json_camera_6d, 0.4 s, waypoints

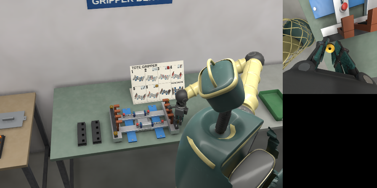R 254 182 1928, 0 73 69, 36 -64 68, 23. Base. Camera 1568, 2 -73 -68
{"arm": {"position": [0.254, 0.182, 1.928], "rotation": [-0.932, -0.251, 0.262, 0.363, -0.640, 0.678], "gripper": 0.023}, "base": [0.000, 0.000, 0.000]}

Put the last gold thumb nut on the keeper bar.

{"arm": {"position": [0.244, 0.194, 1.929], "rotation": [-0.929, -0.259, 0.263, 0.369, -0.634, 0.679], "gripper": 0.015}, "base": [0.000, 0.000, 0.001]}
